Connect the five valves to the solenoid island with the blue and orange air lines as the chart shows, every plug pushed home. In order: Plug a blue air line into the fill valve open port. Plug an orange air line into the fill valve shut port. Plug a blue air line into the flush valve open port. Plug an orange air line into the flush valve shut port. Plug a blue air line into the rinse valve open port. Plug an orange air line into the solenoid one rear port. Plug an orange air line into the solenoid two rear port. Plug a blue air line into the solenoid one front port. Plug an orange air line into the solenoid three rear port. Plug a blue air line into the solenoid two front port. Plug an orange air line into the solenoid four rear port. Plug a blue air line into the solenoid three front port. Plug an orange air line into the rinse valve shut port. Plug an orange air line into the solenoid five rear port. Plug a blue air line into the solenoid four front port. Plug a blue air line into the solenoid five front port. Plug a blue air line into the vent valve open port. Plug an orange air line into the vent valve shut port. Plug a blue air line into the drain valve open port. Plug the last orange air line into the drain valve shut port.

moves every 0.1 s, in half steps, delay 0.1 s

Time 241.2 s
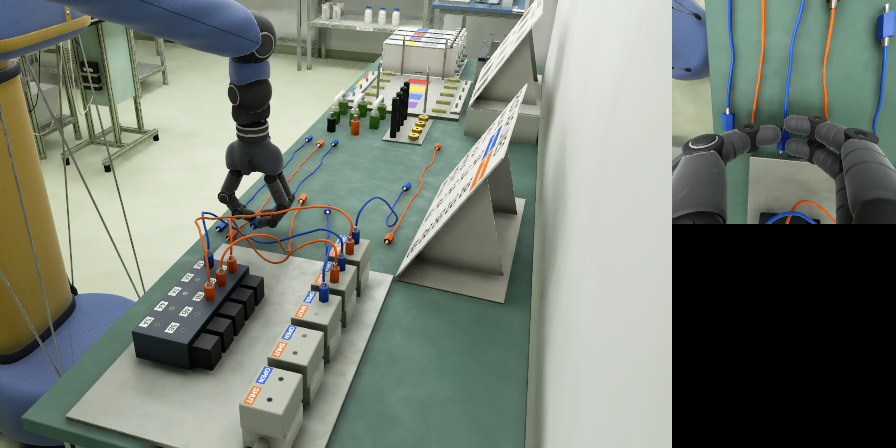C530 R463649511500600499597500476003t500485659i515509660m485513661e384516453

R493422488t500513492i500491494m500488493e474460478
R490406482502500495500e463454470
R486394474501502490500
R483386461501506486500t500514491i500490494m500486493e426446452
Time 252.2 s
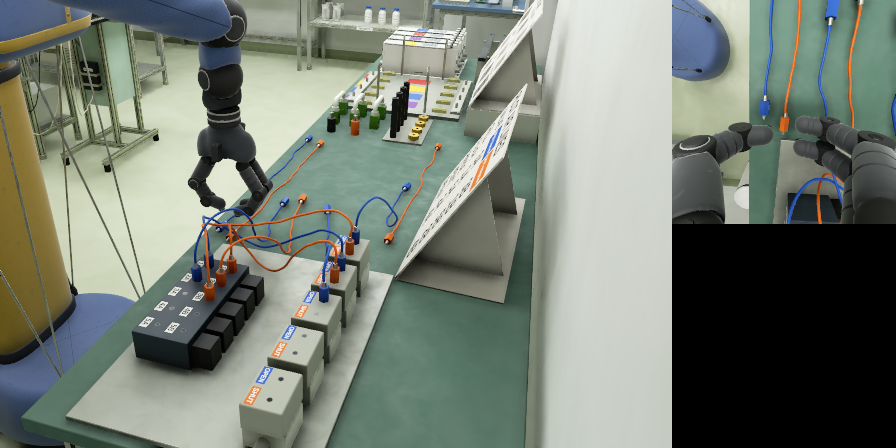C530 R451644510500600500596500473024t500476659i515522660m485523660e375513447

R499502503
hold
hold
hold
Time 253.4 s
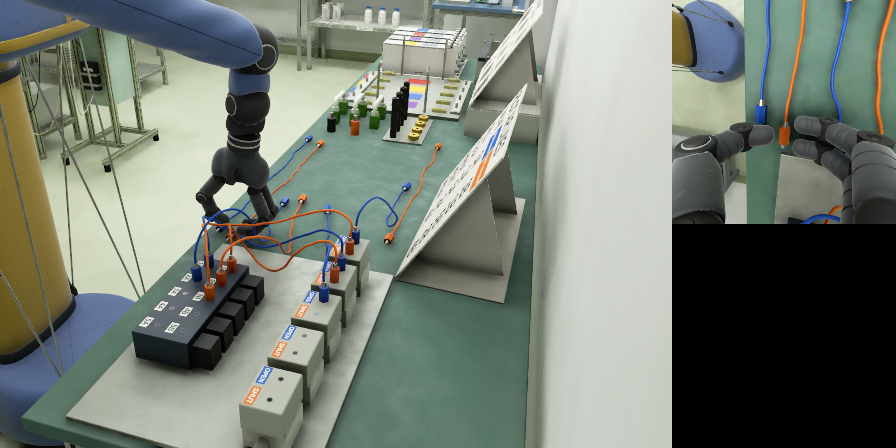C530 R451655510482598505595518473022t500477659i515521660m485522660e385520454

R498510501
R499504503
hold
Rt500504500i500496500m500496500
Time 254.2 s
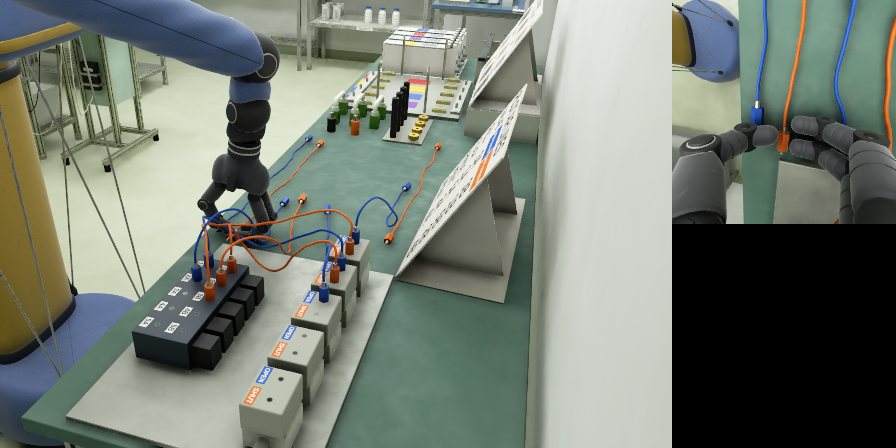C530 R451657510483598505595518473012t500482658i515517660m485517660e385521454

Rt500503500i500495500m500496500
Rt500503500i500495500m500496500
Rt500499500i500495500m500501500
Rt500498500i500495500m500501500
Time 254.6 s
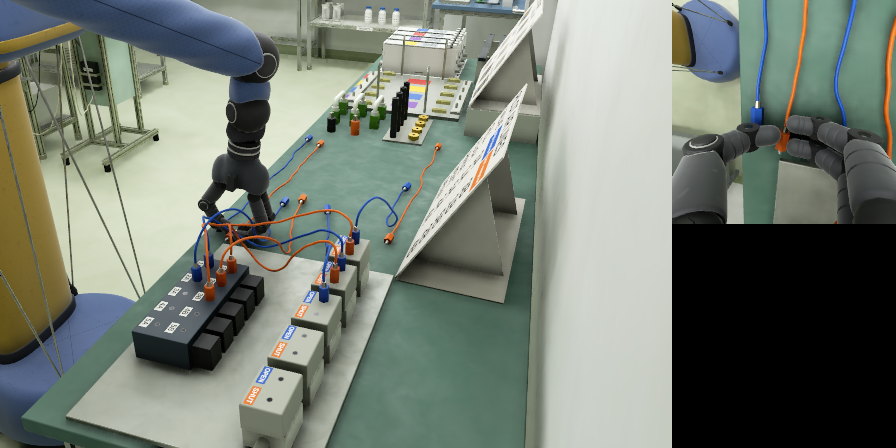C530 R451657510483598505595518473006t500484659i515511660m485514660e385521454

Ri500495500
Ri500495500
Ri500495500
Rt500505498i500498498m500497499
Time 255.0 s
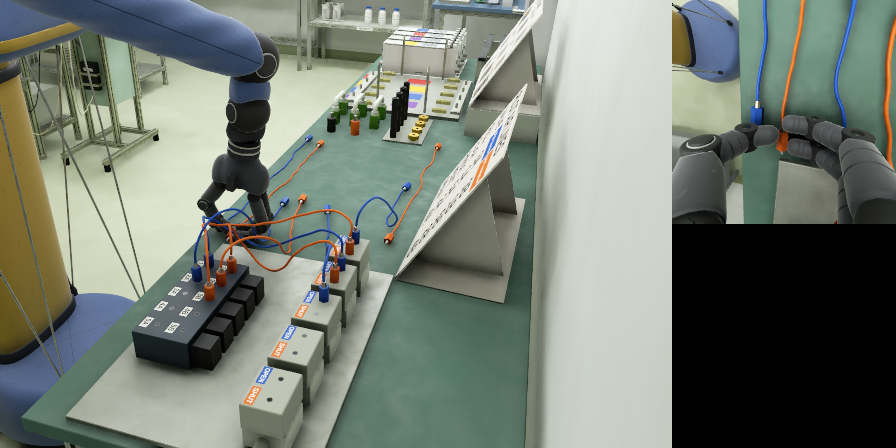C530 R451657510483598505595518473006t500482659i515506661m485515660e385521454

hold
Ri500499498
R499492503t500504498m500497499
R499486503t500504498i500497498e504490503
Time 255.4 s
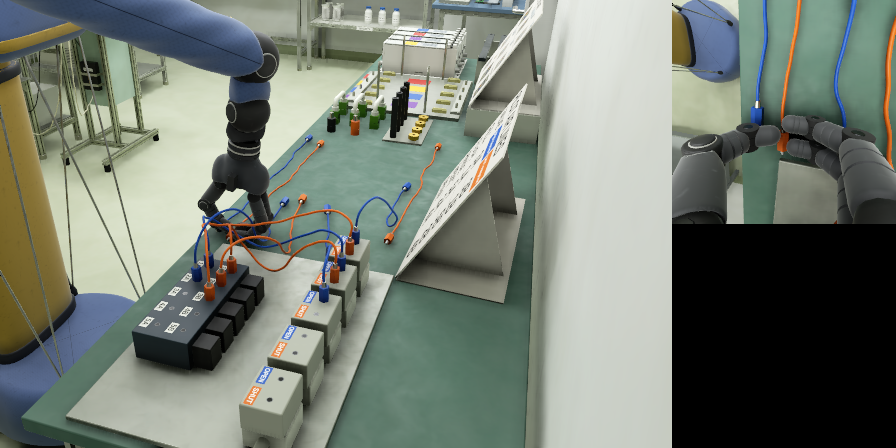C530 R451657510483598505595518473004t500484659i515507660m485514660e385521454

R498476501t500505498i500496498m500496499
R499470503m500496498
R497474504t500506497i500495498m500495498
R497480504t500507497i500494497
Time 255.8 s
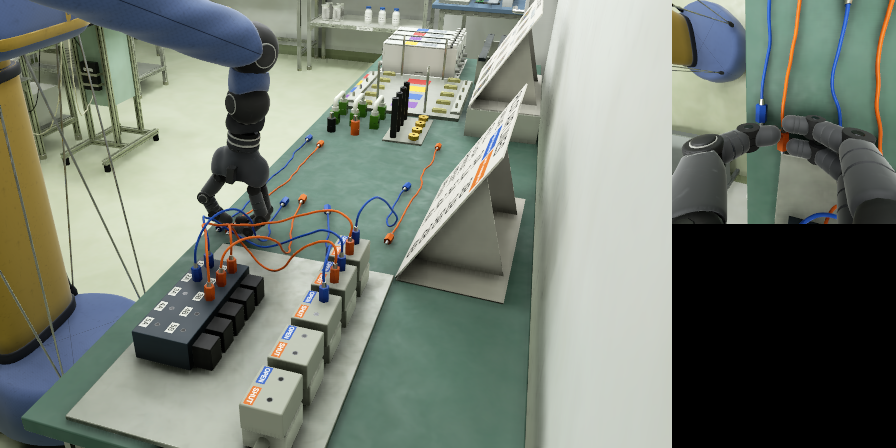C530 R451652510483598505595518473003t500485659i515507660m485514660e384517453

R496488502t500507496m500494497
Rt500508496i500493496
R499496503m500493497
R499496503t500509495
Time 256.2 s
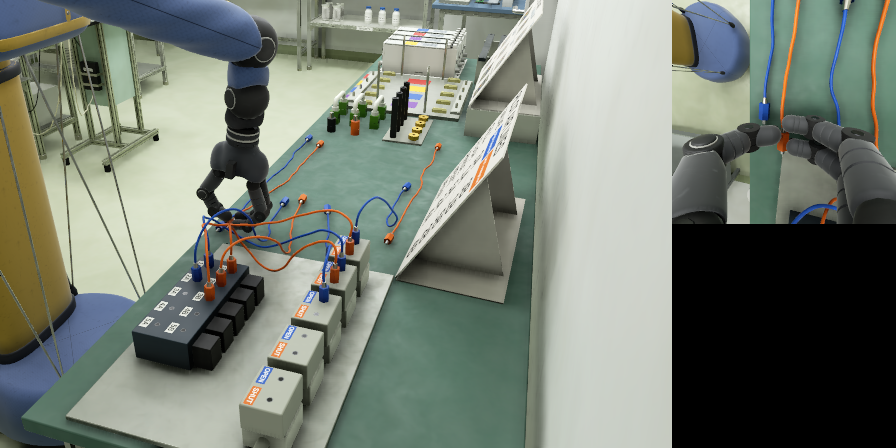C530 R451651510483598505595518473003t500485659i515507661m485514660e384517453

Ri500492496
hold
Rt500510494i500491495m500491496
R497486499
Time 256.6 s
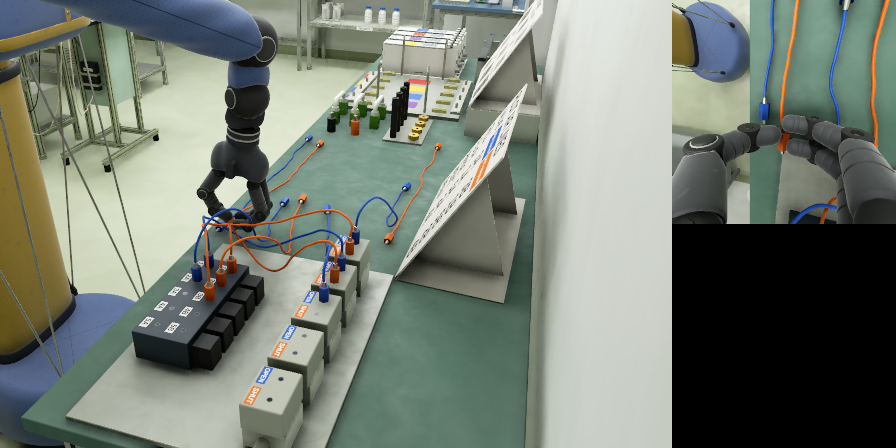C530 R451651510483598505595518473003t500485659i515507661m485514660e384517453

R497464495
R498438488500500496500t500512493i500490494m500490495
R498416480499502494500e470454475
R495400471501504493500e459446466
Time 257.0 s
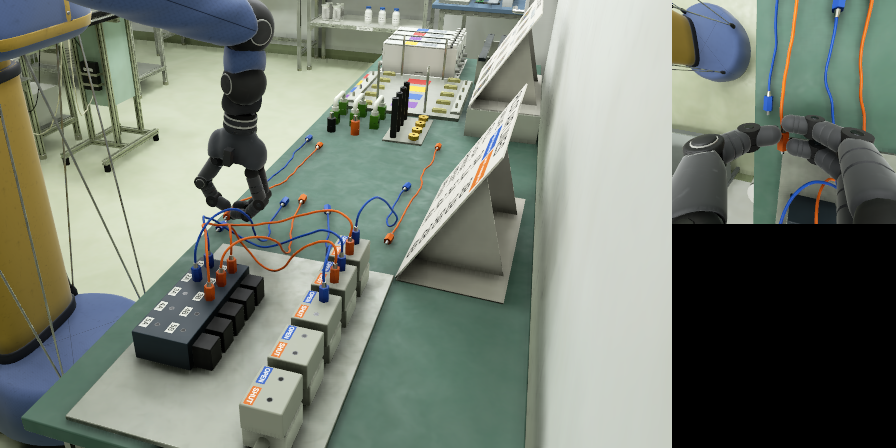C530 R451639507486599505595515473002t500485659i515506661m485514660e379510449

R496390459500508488500t500513492i500489493m500489494e439446458
R494396442500514484500i500488493
R491410425501520477500t500514492m500488494
R490428410501526472500t500514491i500488492e374476436
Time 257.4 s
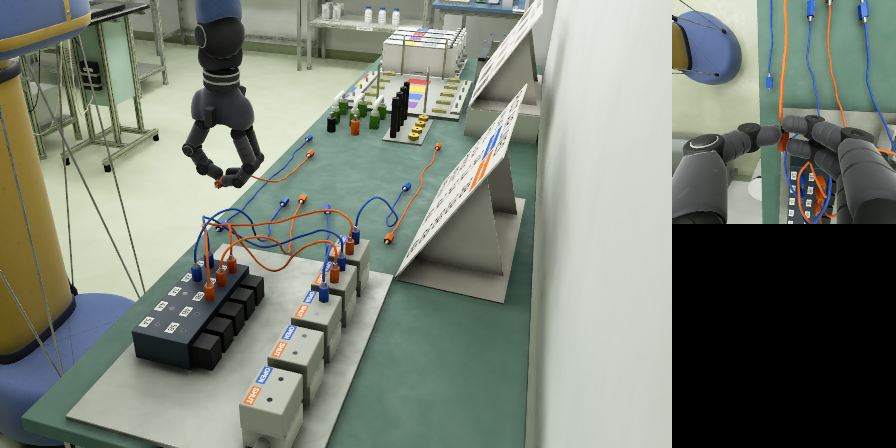C530 R450618495499600506593503464002t500485659i515506661m485514660e361500438

R488446399503534469500t500515491i500487492m500487494e360484440
R488460399508538468500t500516490m500487493e354504445
R488470402511540466500e349524452
R489476404513542466500t500517489i500486491m500486492e346530461
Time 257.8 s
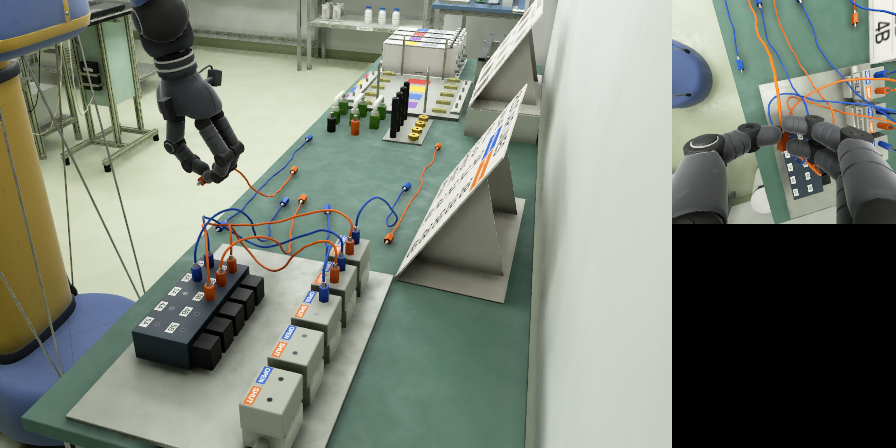C530 R448609473524597507578485440002t500486659i515506661m485514660e330500427

R488486406517544464500e348536471
R490490405520546462500i500485491m500485492e347538478
R489498408525546459500t500518488i500485490e348538489
R487506414529544457500
